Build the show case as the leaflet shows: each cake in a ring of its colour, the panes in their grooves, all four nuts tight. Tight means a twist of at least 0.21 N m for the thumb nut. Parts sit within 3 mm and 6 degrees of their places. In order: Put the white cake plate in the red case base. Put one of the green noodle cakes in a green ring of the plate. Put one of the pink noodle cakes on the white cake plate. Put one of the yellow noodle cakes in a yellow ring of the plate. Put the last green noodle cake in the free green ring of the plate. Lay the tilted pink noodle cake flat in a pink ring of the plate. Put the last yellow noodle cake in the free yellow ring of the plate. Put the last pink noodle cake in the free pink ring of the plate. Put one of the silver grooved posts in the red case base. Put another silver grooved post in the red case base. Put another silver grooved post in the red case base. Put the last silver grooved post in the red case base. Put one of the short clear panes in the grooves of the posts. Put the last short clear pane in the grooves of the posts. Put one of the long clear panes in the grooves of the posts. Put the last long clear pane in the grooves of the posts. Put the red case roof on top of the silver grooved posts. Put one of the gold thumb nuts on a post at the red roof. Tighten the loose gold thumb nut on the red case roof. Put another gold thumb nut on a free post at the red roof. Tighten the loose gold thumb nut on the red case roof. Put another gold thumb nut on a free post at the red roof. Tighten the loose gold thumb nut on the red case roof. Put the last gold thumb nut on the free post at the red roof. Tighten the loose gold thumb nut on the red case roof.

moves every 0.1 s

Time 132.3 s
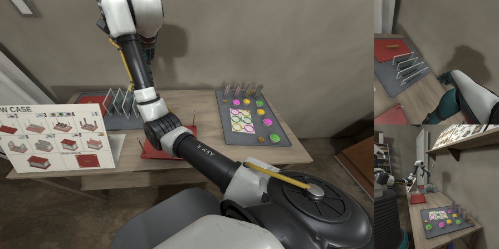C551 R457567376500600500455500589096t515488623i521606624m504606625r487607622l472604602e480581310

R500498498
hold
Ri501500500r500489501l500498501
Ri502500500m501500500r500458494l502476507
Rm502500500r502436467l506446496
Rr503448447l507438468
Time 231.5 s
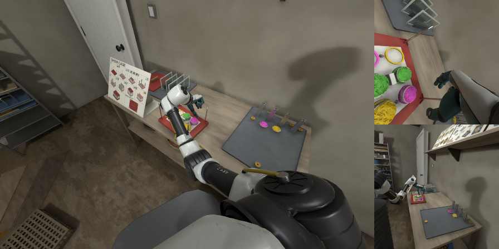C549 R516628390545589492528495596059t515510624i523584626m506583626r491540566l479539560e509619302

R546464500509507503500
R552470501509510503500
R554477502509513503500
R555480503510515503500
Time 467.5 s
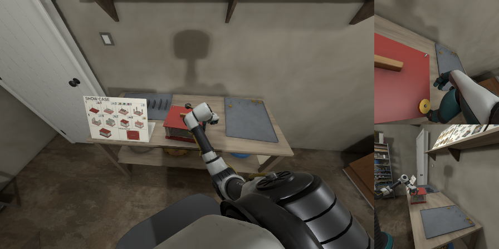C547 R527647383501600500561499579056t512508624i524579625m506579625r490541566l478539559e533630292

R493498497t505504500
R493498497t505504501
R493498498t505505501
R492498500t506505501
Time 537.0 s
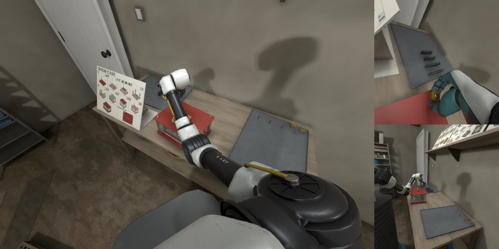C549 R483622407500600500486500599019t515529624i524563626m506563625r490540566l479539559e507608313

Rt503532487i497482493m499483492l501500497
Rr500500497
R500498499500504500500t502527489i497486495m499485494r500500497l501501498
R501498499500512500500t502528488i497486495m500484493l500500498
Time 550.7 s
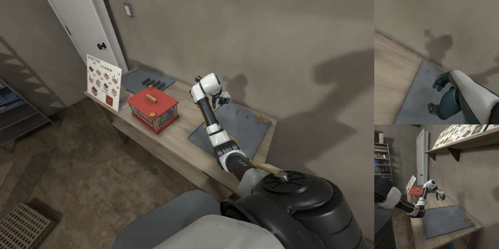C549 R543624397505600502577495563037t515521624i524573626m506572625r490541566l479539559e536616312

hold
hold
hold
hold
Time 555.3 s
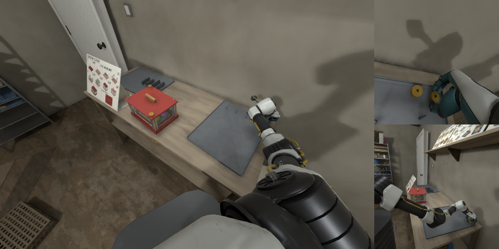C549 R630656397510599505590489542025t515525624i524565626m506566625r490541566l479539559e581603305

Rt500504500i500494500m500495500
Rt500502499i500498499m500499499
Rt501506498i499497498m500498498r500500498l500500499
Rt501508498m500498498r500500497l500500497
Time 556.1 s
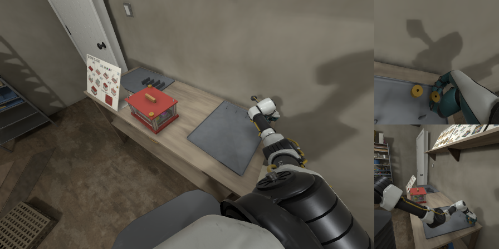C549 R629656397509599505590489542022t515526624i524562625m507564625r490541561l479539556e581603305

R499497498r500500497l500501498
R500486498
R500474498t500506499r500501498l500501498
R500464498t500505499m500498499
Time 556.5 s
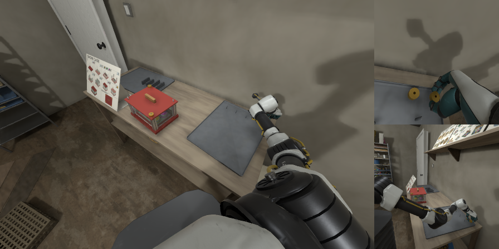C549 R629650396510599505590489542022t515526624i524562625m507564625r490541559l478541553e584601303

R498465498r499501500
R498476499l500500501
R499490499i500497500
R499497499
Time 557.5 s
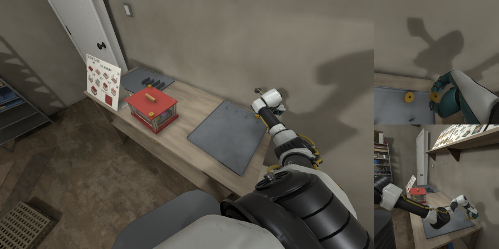C549 R629643396510599505590489542022t515526624i524562626m507565625r490542559l478541554e588597302

R499497499
hold
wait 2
R484494499500497500500
R467489499500493500500
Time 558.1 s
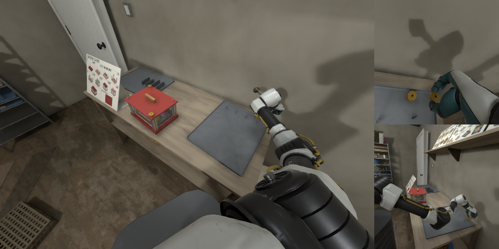C549 R625642397509599505589489544022t515526624i524562626m507565625r490542559l478541554e588597301

R453485500500490500500
R447485502500488501500t501506499i499497499
R442487503500487501500
R441488503499486500500t502508499i499495499m499497500l501500499
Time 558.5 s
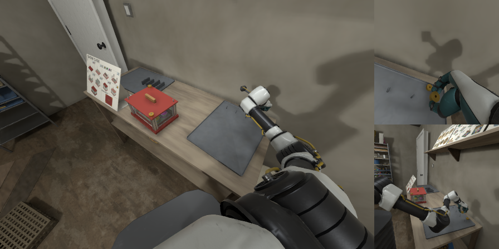C549 R603637398508599507580489559022t515526624i524562626m507565625r490542559l478541554e589599299

R441488504500485500500r500501499
R442488504500484500500i499495498
R442488504500483500500t500506499i499496498m500497499
R443488504500483500500t500505499m500498499
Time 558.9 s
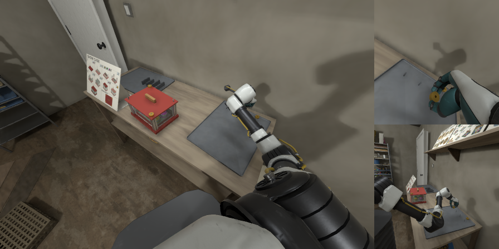C549 R580632400507599508565489576021t515526625i524562625m506564626r490542558l479541553e581607300

R443489504500483500500i499497499
R443489503500482500500r500499501l500500501
R442489502500482500500
R442488502499482500500
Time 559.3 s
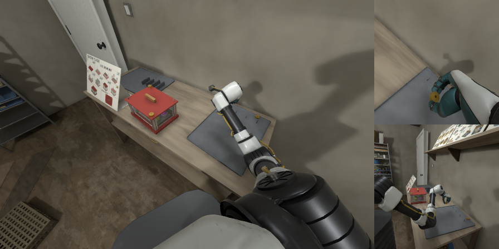C549 R556629402505599510543489589022t515526625i523562625m506564625r490541559l478541554e566615303

R442487502499482501500
R443486502499481501500
R444485503499481501500
R446484504499482501500
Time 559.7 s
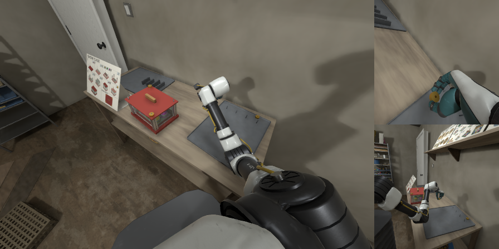C549 R533623403502600509518491598022t515526625i523562625m506564625r490541559l478541554e549618308

R445484503499482501500
R444485502499482501500
R444485501500482501500t499506498i500497499
R445485501500482501500
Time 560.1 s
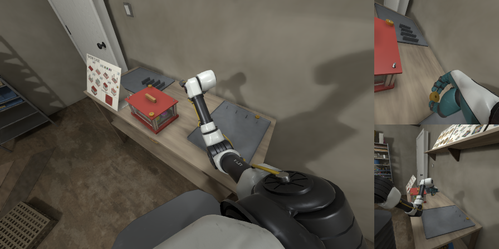C549 R510618405499600508493492599022t515526624i524562625m506564625r490541559l478541554e531616312

R446486502501483500500
R446487503501483500500
R445490503501483501500
R446493503502483501500
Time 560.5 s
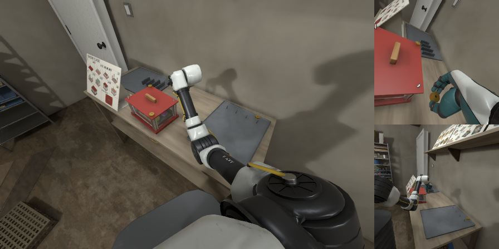C549 R487614407497600508468491594022t514527624i524562625m506565625r490541559l478541554e515610314

R458499502502487501500
R473504501501492500500
R487504500501496500500t501507499m500497499
Rt501505499
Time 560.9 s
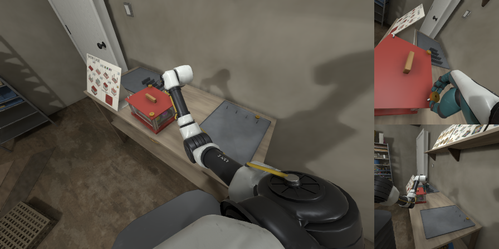C549 R477615407496600509458490590021t514527624i524562625m506565625r490541559l478541554e508607314

R500499499500500501500
R500498499
hold
hold
R499499498
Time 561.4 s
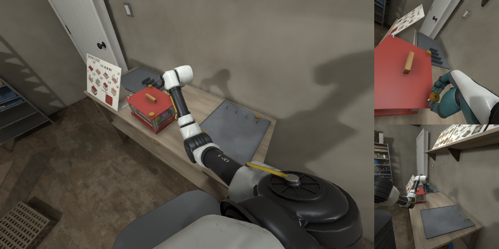C549 R477616408495599509458490590022t514526624i524562625m506564625r490541559l478541554e508607314

R498501498501500499500
R498503499
R499504499
R500503499
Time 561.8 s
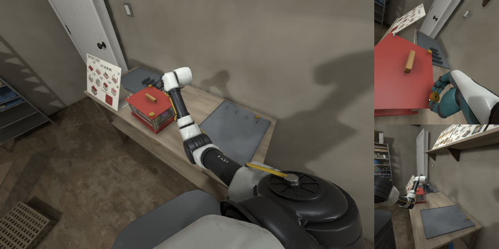C549 R477618408496599509458490590022t514526624i524562625m506564625r490541559l478541554e508608314

R500503499
R499503499
R499503499
R499503499
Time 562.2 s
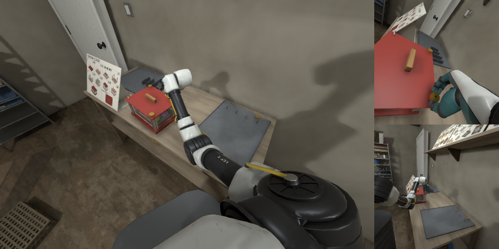C549 R477619408496599509458490590020t515527624i524561625m506564625r490541559l478541554e508609313

R499503499
R500503499
R500503498
R500502499
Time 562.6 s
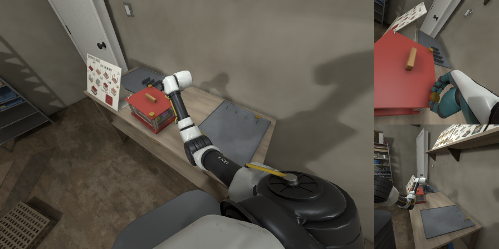C549 R477621408496599510458489590021t515526624i524561625m506564625r490541559l478541554e509609313

R500502499t500507499
R500498499t500508499i499497500m500497499r500501499l500500499
hold
Rr500501498
hold
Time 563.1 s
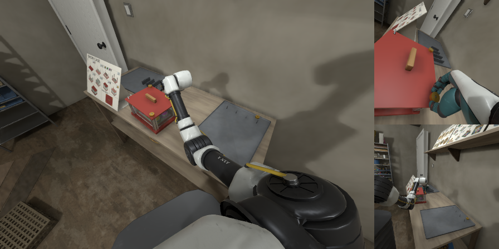C549 R477621408496599509458490590021t515526624i523560626m506564625r490542558l478541553e509609313

hold
hold
R500499499498503499500t500509498i500496499m500496499l501500499
R501500500495506498500t500513497i499495498m500494498l500501499
R501500500493511498500i499494498r500501499
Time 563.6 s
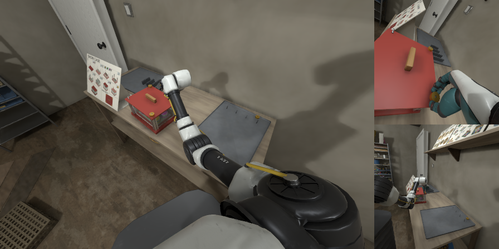C549 R477621408497600506462493592020t515527624i524560626m506564625r490542557l478541552e508608314

R502500500493516498500t501514497i499493498m500493498l500501499
R502500499496522498500
R502500498498528499500
R502501498500531499500
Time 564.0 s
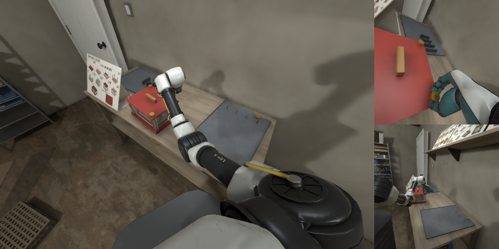C549 R477621408499600501485499599019t515528625i524560626m506564625r490543557l478542551e502604314

R502501498500531499500
R501501498499531499500
R501501498499529499500t499510497i499495498m500494498r500500499
R501501497500519499500t500503499i499498499m500498499r500500499
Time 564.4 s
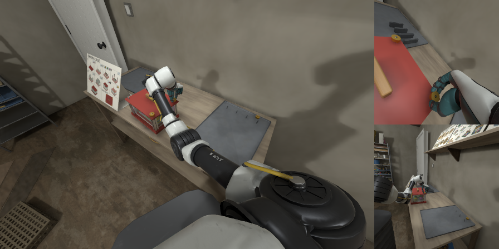C549 R478621408500600500532500595019t516528625i525560626m506564625r490543556l478542551e496600314

R501501497500504499500t500499500i500501500m500501500r500500501
R501501497499486500500t500497500i500503500m500503500r500500501
R501500497499471500500t500495500i500505500m500505500
R501499498500464500500t499486500i500516500m500514500r500499502l501498502
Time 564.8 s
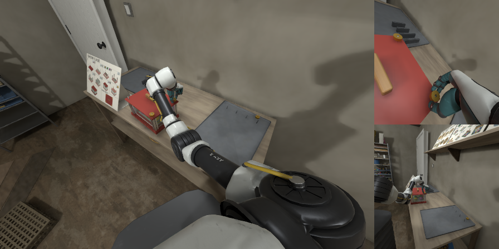C549 R478622408500600500519500598026t516524625i525564626m506567625r490543557l478542551e498602313

R500498498500462500500t499490500i499518499m500511500r500497504l500499503
R500498498500462500500t500495500i499512500r500499504l501498506
R499497500501465500500t500499500i499503500
R497498503501478501500t500499500i499500500m500502500r500500502l500500503
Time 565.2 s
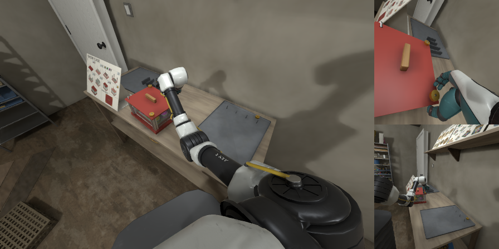C549 R478622408501600500467500594048t515515625i524580625m506578625r490541561l479540557e506605315

R496498506500491501500r500500502l500500502
R497499504l500500502
R499498501r500500502
Rr500500502
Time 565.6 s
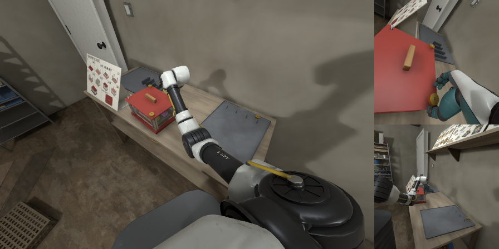C549 R477622410500600500460500591050t515514625i523580625m507579625r490541564l479540559e507603317

hold
Rr500499501
Rr500499501
hold
R499499499
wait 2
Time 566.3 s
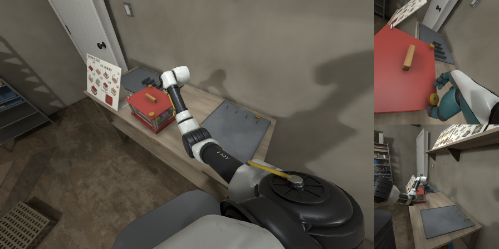C549 R477622410500600500460500592050t515514625i523580625m507579625r490540566l479540559e507603317

hold
R490498501
R482498504
R482498508
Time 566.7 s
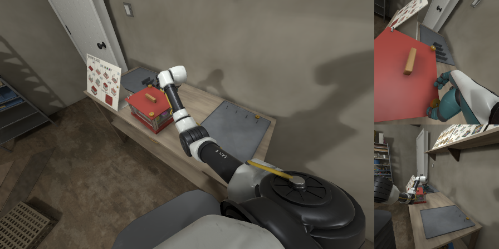C549 R473622411500600500460500591053t515512625i523580625m507579625r490540566l479540559e504601318

R488498511
R494498514t500506500
R499498514t499508499
R505498513t498508499
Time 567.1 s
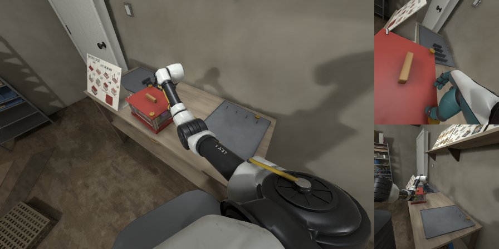C549 R470622417500600500460500592051t519513624i523580625m507579625r490540566l479540559e503594321

R509498510t496506499
R513498506t494504500
R516498501t493500500
R516499495t493497500
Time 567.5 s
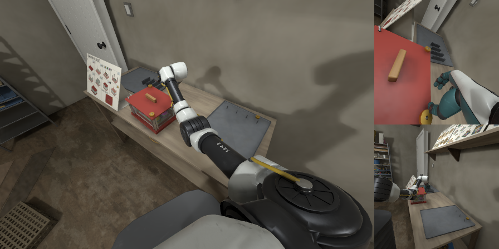C549 R475622419500600500460500592042t515522624i523580625m507579625r490540566l479540559e505593323

R513500490t495494500
R508500486t497491501
R503500483t500489501
R496500483t502488501
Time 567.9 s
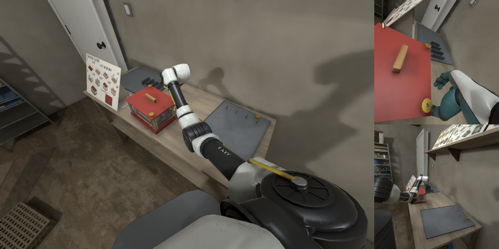C549 R477622415500600500460500591047t508517624i523580625m507579625r490540566l479540559e507598320

R491500486t505490501
R486499490t508494501
R484498495t510498501
R485498502t510503500
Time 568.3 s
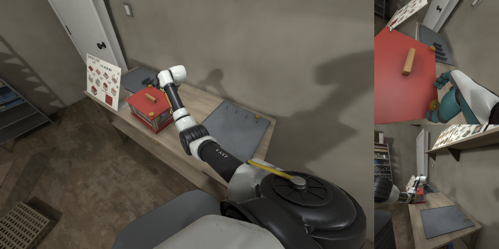C549 R472622413500600500459500591059t514505625i523580625m507579625r490540566l479540559e504600319

R488498507t507507500
R493499510t503508500
R499498511t500507500
R505498511t499505500
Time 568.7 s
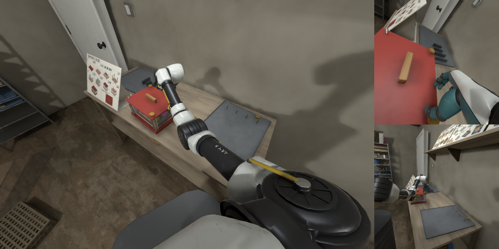C549 R470622416500600500460500592052t520512624i523580625m507579625r490540566l479540559e503595321

R509497509t496503500
R513498505t493501500
R515499501t491499500
R515500495t490496500
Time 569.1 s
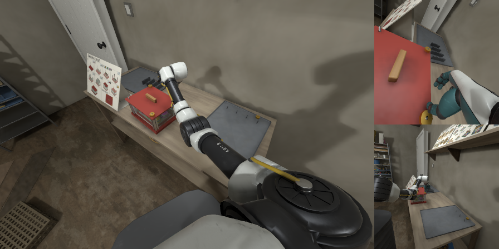C549 R475622419500600500460500592042t518522624i523580625m507579625r490540566l479540559e505593323

R513500490t491492500
R508500486t494489500
R503500483t497487500
R496500483t501488501
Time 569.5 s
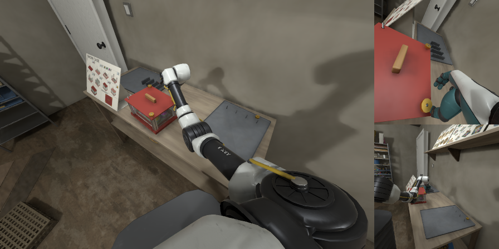C549 R477622415500600500460500592050t508515623i523580625m507579625r490540566l479540559e507598321

R490500486t504491501
R486500491t507495501
R485499496t508500501
R486498502t508504501
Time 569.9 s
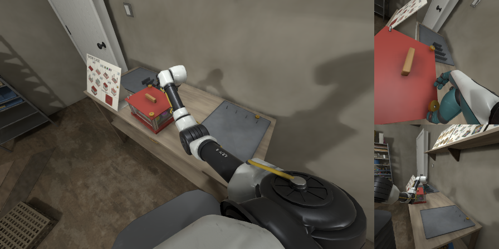C549 R472622413500600500460500591061t512504624i523580625m507579625r490540566l479540559e504600319

R488498507t507508500
R492499510t504510500
R498498511t500510500
R504498511t497507500
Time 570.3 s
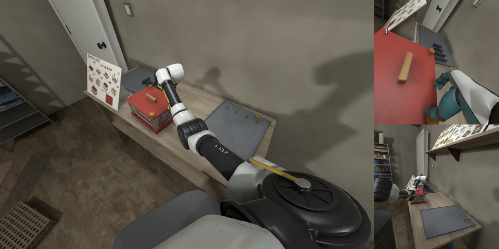C549 R470622417500600500460500592052t519512625i523580625m506579625r490540566l479540559e503594321

R509497509t496503500l500499500
R513498505t494501500
R515499500t493498500
R514499495t492496500
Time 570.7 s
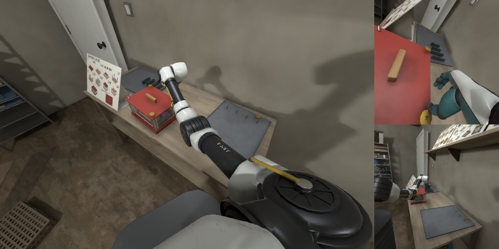C549 R475622420500600500460500592043t517521624i523580625m507579625r490540566l478539559e505593323

R512499490t494493500
R508499486t496490500
R503500483t499489500
R496500483t502489500
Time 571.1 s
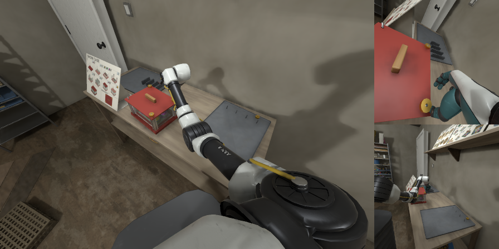C549 R477622416500600500460500592048t509517624i523580625m507579625r490540566l478539559e507598321

R490499485t504492500
R485499490t506496501
R483498495t508500501
R484498501t509504501
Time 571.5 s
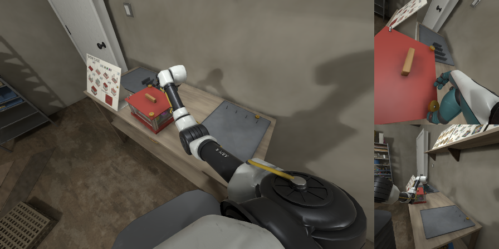C549 R472622413500600500460500591061t512503624i523580625m507579625r490540566l478539559e504600319

R487498506t508509501
R492498510t505511500
R498497512t502511500
R505498511t499508500
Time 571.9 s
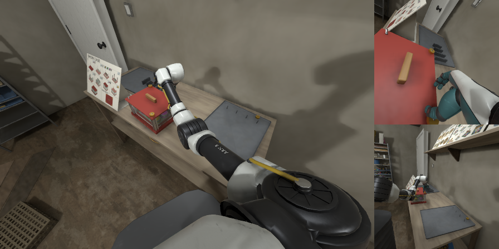C549 R470622417500600500460500592050t520514624i523580625m507579625r490540566l478539559e503594321

R509498509t497505500
R512498504t496502500
R513498499t495499500
R512499494t494497500
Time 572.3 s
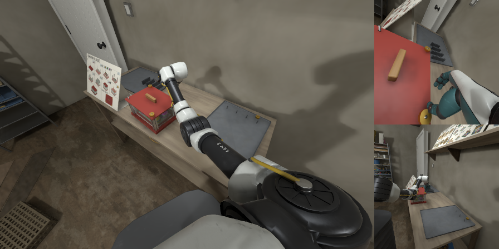C549 R474622419500600500460500592043t519522624i523580625m507579625r490540566l478539559e505593323

R511500491t494493500
R508500486t495490500
R503501483t497488501
R495501482t501487501
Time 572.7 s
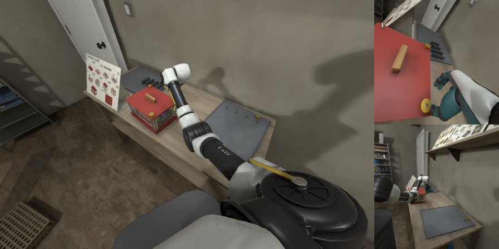C549 R477622415500600501460499592047t509518624i523580625m507579625r490540566l478539559e507598321

R490500485t504488501
R486500490t507492501
R483499495t508498501
R484499502t507503500
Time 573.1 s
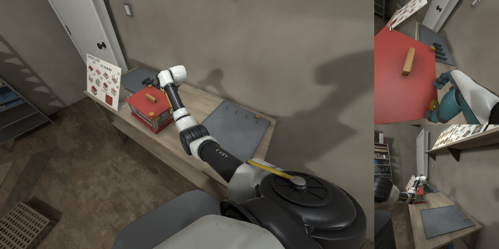C549 R473622413500600500460500591060t513505624i523580625m506579625r490540566l478539559e504600319

R488498507t505507500
R493498510t501507500
R497498511t498506500
Rt497505500
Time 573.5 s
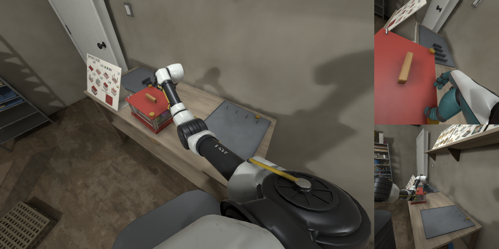C549 R470622417500600500460500592054t520510625i523580625m506579625r490540566l478539559e503594321

R501498502t495505500
Rt494505500
Rt493505499
R501498499t492504499
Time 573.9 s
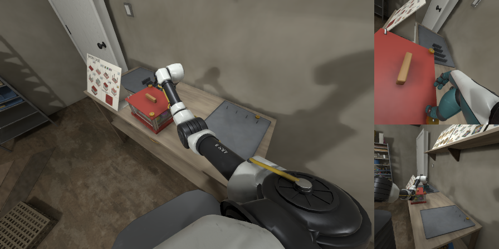C549 R470622417500600500460500592050t518515624i523580625m506579625r490540566l478539559e503594322

hold
Rt493501500
R503498500
R505497501t494498500
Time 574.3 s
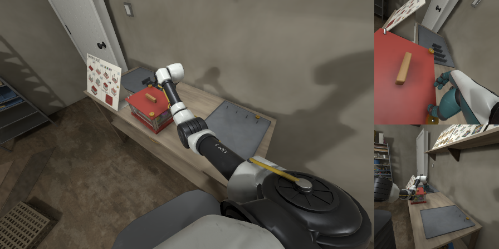C549 R470622418500600500460500592046t515519624i523580625m506579625r490540566l478539559e503594322

R506497502
R506497502501499499500t495495500
R507498502
R508499500t496493500
